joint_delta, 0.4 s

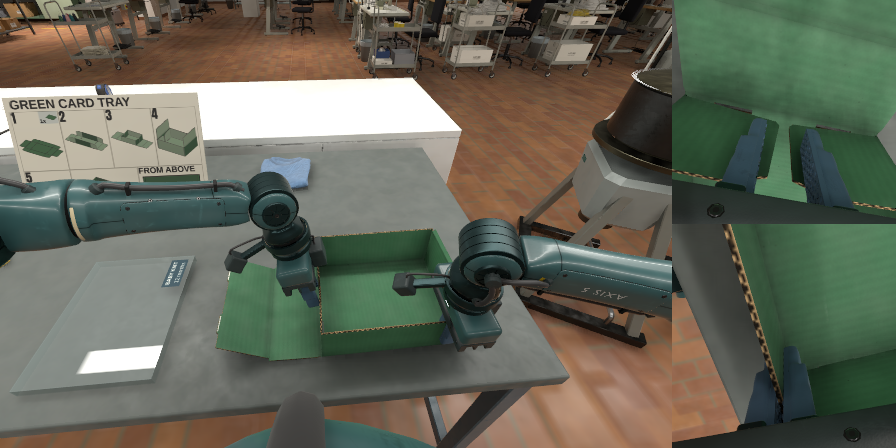R joints 57 57 -72 131 -115 94 -20, 341 -210 40, 7 -4 -100, 100 1 7, 2. L joints 87 22 -100 97 89 -68 -15, 437 2 52, 1 -21 -98, 100 1 0, 30. Torso joints 377. Base. Head -6 41. Camera 112 -8 493, 75 -7 -66, -10 -100 0

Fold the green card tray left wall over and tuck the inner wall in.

R495501497495497493495498 L490488509488500513499500 B500500500
